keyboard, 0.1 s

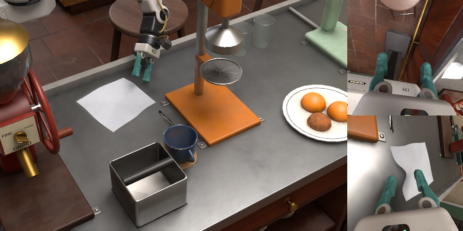R -93 1001 1233, -22 62 -75, -53 -72 -44, 38. L -271 805 1633, 0 100 0, 52 0 -86, 72. Camera 1905, 0 69 73, 100 0 0

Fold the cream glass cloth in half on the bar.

R> a1 f3 s2 k2 j1 x3
